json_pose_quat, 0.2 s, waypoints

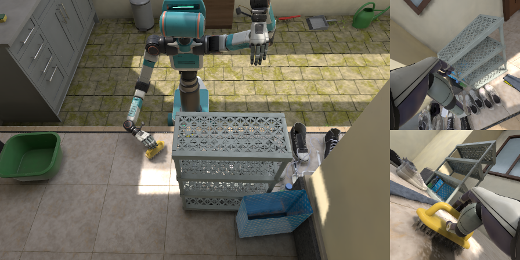R 540 -219 71, 47 58 -66, 41 52 75, 35, tips 16 24 122, 21 74 123, 4 73 123, -12 73 120, -27 70 108. L 502 331 799, 0 0 -100, -100 0 0, 93, tips 15 10 122, 21 -103 119, 4 -105 123, -13 -106 119, -28 -102 98. Camera 1451 116 1580, -57 -3 -82, -2 100 -3
{"right": {"position": [0.540, -0.219, 0.071], "rotation": [0.137, 0.298, 0.862, 0.386], "gripper": 0.035, "thumb": [0.016, 0.024, 0.122], "index": [0.021, 0.074, 0.123], "middle": [0.004, 0.073, 0.123], "ring": [-0.012, 0.073, 0.120], "little": [-0.027, 0.070, 0.108]}, "left": {"position": [0.502, 0.331, 0.799], "rotation": [0.000, 0.707, -0.707, -0.001], "gripper": 0.093, "thumb": [0.015, 0.010, 0.122], "index": [0.021, -0.103, 0.119], "middle": [0.004, -0.105, 0.123], "ring": [-0.013, -0.106, 0.119], "little": [-0.028, -0.102, 0.098]}}

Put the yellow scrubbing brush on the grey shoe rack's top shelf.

{"right": {"rotation": [0.137, 0.300, 0.862, 0.386], "gripper": 0.030, "thumb": [0.015, 0.029, 0.122], "index": [0.021, 0.073, 0.123], "ring": [-0.012, 0.072, 0.120], "little": [-0.027, 0.064, 0.108]}, "left": {"rotation": [-0.001, 0.707, -0.707, 0.000]}}
